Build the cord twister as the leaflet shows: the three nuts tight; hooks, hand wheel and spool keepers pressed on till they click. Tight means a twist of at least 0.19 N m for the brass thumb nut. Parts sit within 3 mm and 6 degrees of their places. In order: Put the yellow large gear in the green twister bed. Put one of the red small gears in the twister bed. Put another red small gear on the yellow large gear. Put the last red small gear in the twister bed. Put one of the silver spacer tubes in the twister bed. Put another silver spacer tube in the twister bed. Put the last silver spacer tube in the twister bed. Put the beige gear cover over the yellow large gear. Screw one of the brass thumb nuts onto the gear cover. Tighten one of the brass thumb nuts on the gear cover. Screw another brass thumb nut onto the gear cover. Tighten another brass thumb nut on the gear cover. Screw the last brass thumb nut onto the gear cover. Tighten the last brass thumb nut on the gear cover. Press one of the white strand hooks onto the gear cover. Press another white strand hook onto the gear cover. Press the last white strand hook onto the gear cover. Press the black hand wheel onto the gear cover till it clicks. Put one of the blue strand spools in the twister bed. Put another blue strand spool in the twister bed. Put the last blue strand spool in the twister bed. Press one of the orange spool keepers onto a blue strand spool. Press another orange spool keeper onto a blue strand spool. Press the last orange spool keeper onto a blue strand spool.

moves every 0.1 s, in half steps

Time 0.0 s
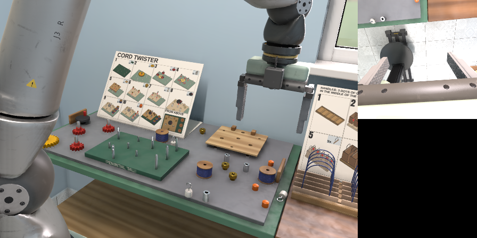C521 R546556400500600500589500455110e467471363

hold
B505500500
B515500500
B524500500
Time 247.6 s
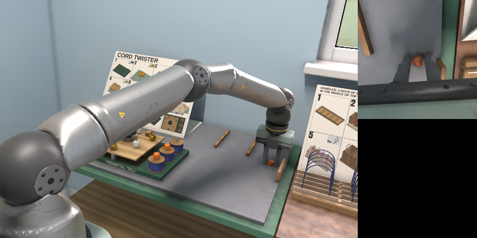C521 R580626482505599509590500455026e505542429

R500500500
hold
hold
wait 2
R500480500
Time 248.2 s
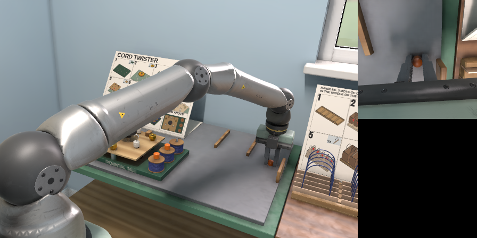C521 R580625482505599509590500455017e505542429

R498458501
R487432502
R473416503
R445420507
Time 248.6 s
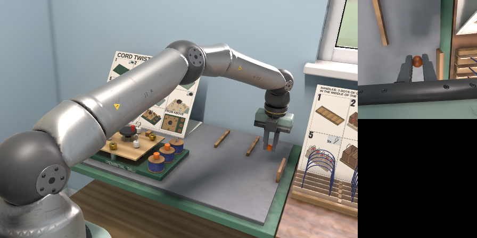C521 R576609483505599510589500455017e501532429

R418442510
R401466513
R393488513
R390498515e417446512
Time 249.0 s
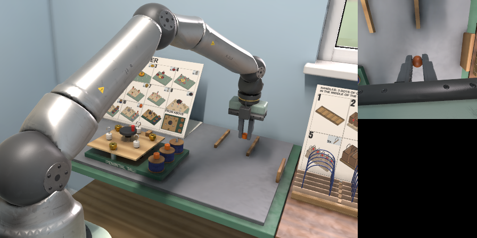C521 R553603486505599509589500455017e485513430

R390500515
R390500515
R390500515
R391500516
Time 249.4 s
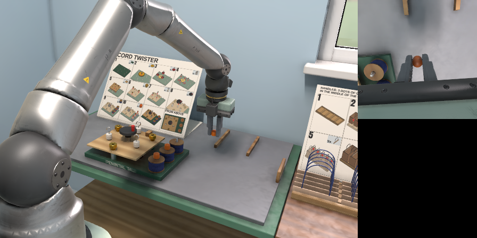C521 R529603489505599509590499455017e467504431

R393500515
R393504513
R399508514
R424514512e450494504
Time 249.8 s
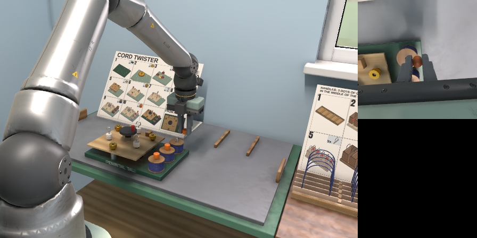C521 R506604492505599509590499455017e454498429

R452518507e467502508
R476514504500500500500e488502503
hold
hold
hold
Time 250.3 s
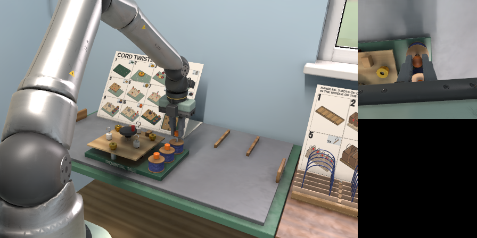C521 R501607492505599509589499455017e449498430

R499506498
R501510497
R501514497
R500516500
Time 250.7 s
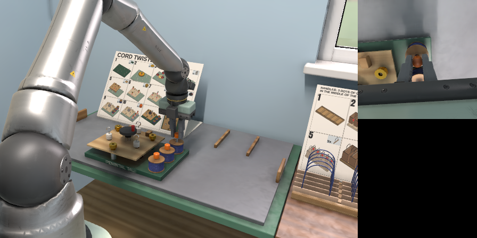C521 R502609492505599509589499455017e450499431

R500518500
R500518500
R500512500
hold
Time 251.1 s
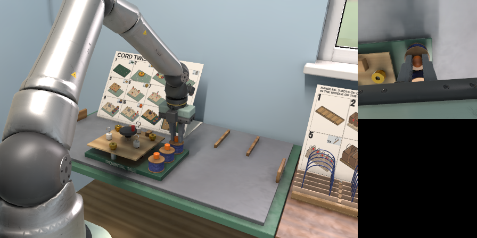C521 R502612492505599509589499455017e450500432

hold
R499502498
R499498498
R499498498500500500500
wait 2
R499500498
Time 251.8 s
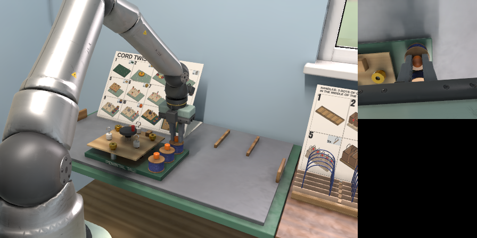C521 R502612492506599510589499455017e450500432

R499500498500500500514
R499500498500500500509
R500500500
hold
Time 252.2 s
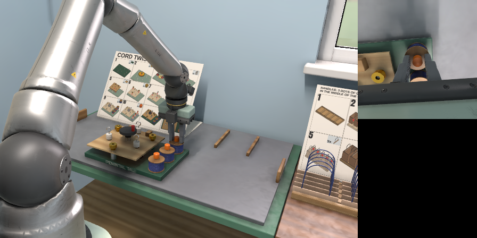C521 R501612492506599510589499455026e450500431

R501496502
R500478500
R499456498
R497428495
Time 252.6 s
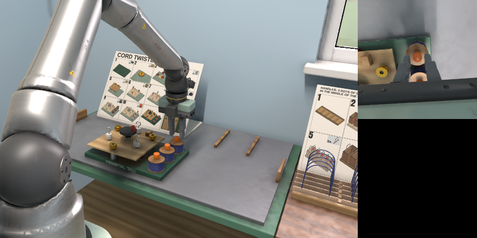C521 R501605492506599510589499455026e449497429

R495408489498500501500
R487406473495500503500
R479412454493500504500
R471428438491500504500e474454443
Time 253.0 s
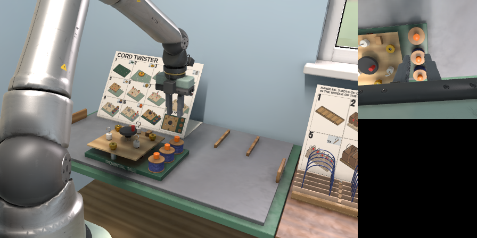C521 R498584484504600506589500455026e446487418

R466446427489500505540
R471466438490500507540
R481482453493500504540
R489494476496500501540
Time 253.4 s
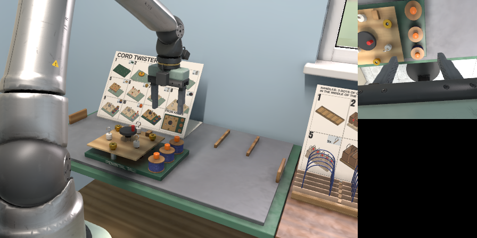C521 R492578472501600501589500455088e443479407

R496498493498500501536
R500500500498500501500
hold
hold
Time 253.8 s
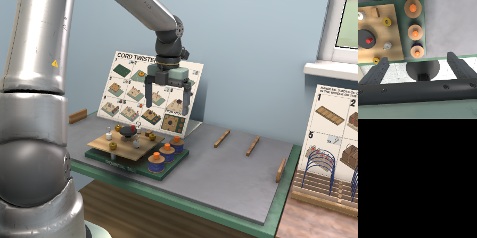C521 R492577471500600500589500455110e443479407

hold
hold
hold
hold
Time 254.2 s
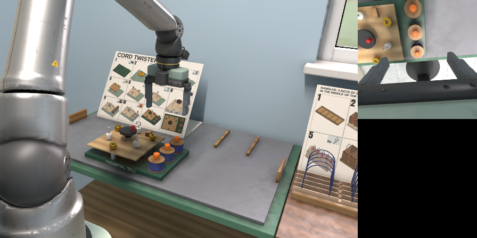C521 R492577471500600500589500455110e443479407

hold
hold
hold
hold
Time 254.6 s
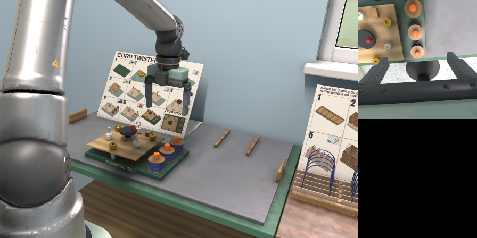C521 R492577471500600500589500455110e443479407

done
